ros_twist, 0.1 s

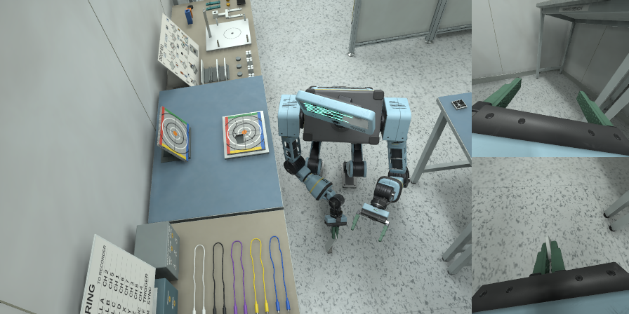R 526 22 185, 66 2 -75, 27 -94 22, 5. L 673 135 598, 92 -34 -20, -36 -93 -7, 110. Base. Camera 1379 -83 2158, -55 -23 -80, -18 97 -15

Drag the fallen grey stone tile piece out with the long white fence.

right_twist: {linear: {x: 0.000, y: 0.000, z: 0.000}, angular: {x: 0.00, y: 0.00, z: 0.00}}
right_gripper: {position: 0.000}
left_twist: {linear: {x: 0.000, y: 0.000, z: 0.000}, angular: {x: 0.00, y: 0.00, z: 0.00}}
left_gripper: {position: 0.110}
cmd_vel: {linear: {x: 0.000, y: 0.000}, angular: {z: 0.00}}
